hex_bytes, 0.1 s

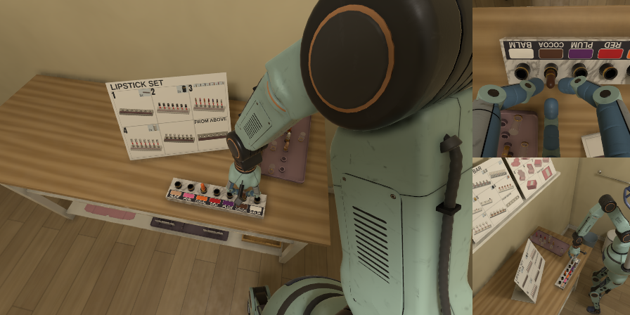R 25 642 308, 0 100 0, -75 0 66, 20, tips 0 -19 146, 16 9 146, -16 9 147. Base. Head -3 56. Camera 746, 0 83 56, 100 0 0

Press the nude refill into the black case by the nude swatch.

7D38047CD800800800DB3800800800800800800800800800800800800800800
